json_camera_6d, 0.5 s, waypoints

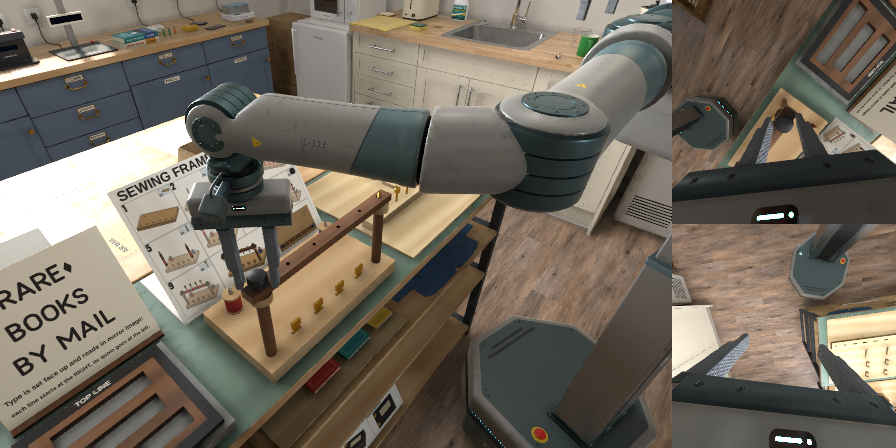R 736 -599 1148, 2 79 62, -85 34 -40, 128. L -122 84 628, 2 78 62, -100 5 -3, 43. Base. Camera 679, -2 -79 -62
{"right": {"position": [0.736, -0.599, 1.148], "rotation": [0.526, 0.516, -0.676, -0.850, 0.337, -0.405], "gripper": 0.128}, "left": {"position": [-0.122, 0.084, 0.628], "rotation": [0.054, 0.618, -0.784, -0.998, 0.048, -0.030], "gripper": 0.043}, "base": [0.000, 0.000, 0.000]}

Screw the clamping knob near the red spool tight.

{"right": {"position": [0.736, -0.599, 1.148], "rotation": [0.526, 0.516, -0.676, -0.850, 0.336, -0.405], "gripper": 0.128}, "left": {"position": [-0.122, 0.084, 0.628], "rotation": [0.940, 0.198, -0.276, -0.340, 0.587, -0.735], "gripper": 0.043}, "base": [0.000, 0.000, 0.000]}
